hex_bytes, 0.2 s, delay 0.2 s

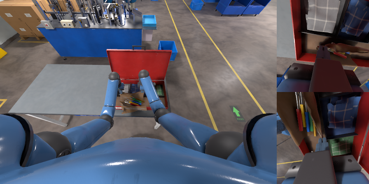R 39 733 467, 0 100 0, 3 0 100, 2. L -164 734 457, 5 100 4, 100 -5 -3, 4. Base. Head 0 58. Camera 1671, 0 85 53, 100 0 0

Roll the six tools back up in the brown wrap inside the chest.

8038378798197FF809FFF7F9809832800800800FB9800800800800800
